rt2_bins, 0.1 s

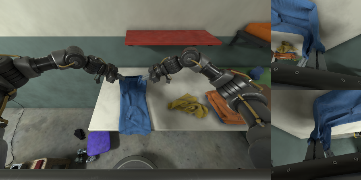R 613 -58 960, 30 64 -70, -95 23 -19, 3. L 610 82 964, 31 -64 -71, 95 25 19, 3. Base. Head 0 49. Camera 132 0 1392, 66 0 -75, 0 -100 0

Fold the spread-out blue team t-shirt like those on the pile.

0 128 128 128 128 128 128 250 128 128 128 128 128 128 251 107 128 128 128 128
